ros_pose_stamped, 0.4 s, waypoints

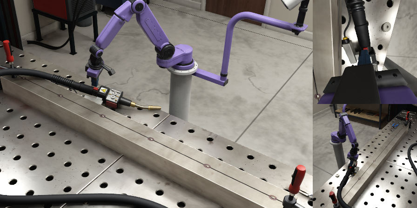R 409 -244 127, -13 -25 -96, -93 -30 20, 0. Camera 1599 945 1186, -67 -46 -58, -58 82 2
pose: {position: {x: 0.4087, y: -0.2435, z: 0.1271}, orientation: {x: 0.807, y: -0.573, z: 0.021, w: 0.139}}
gripper: {position: 0.0000}

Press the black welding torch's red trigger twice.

pose: {position: {x: 0.4068, y: -0.2470, z: 0.1191}, orientation: {x: 0.804, y: -0.577, z: 0.025, w: 0.139}}
